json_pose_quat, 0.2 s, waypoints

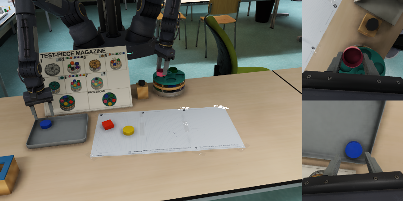R 472 -379 61, 0 0 -100, 16 -99 0, 58. L 359 191 148, 6 -18 -98, -95 -30 0, 47. Base. Camera 1516 -111 722, -83 17 -53, 22 97 -3
{"right": {"position": [0.472, -0.379, 0.061], "rotation": [0.000, -0.997, -0.078, -0.001], "gripper": 0.058}, "left": {"position": [0.359, 0.191, 0.148], "rotation": [0.056, 0.804, -0.587, 0.078], "gripper": 0.047}, "base": [0.000, 0.000, 0.000]}

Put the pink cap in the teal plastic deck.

{"right": {"rotation": [0.000, -0.997, -0.077, -0.002]}, "left": {"position": [0.326, 0.194, 0.141], "rotation": [0.058, 0.787, -0.609, 0.076], "gripper": 0.044}}
